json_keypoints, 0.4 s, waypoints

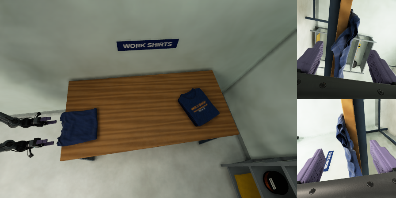R 364 -92 1, 100 -1 1, 1 0 -100, 87. L 366 99 2, 100 -2 0, 0 0 100, 86. Base. Camera 1056 -402 1271, 14 42 -89, 98 -16 8
{"right": {"points": [244.2, -90.8, 0.5, 363.8, -92.2, 54.8, 364.6, -92.2, -51.9]}, "left": {"points": [245.6, 100.7, 1.6, 365.5, 99.1, 55.0, 365.7, 98.7, -51.4]}, "base": [0.0, 0.0, 0.000]}

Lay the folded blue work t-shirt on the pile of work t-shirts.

{"right": {"points": [291.8, -91.3, 1.4, 411.4, -92.7, 55.6, 412.1, -92.7, -51.1]}, "left": {"points": [294.0, 99.5, 2.0, 414.0, 98.0, 55.2, 414.0, 97.6, -51.2]}}
